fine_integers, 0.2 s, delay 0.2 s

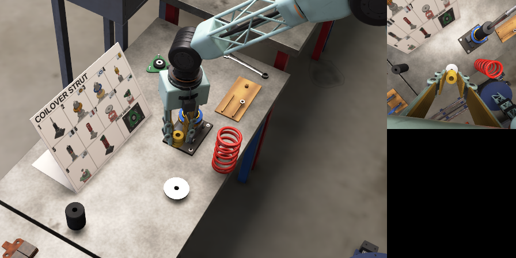R 862 231 257, 1 1 -100, -68 -73 -1, 36. Camera 431 1146 1520, 25 -59 -77, -87 -48 9
86169,23135,25700,-29112,11531,-44,3600

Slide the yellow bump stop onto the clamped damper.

88305,15017,31743,-29211,11578,14,2263
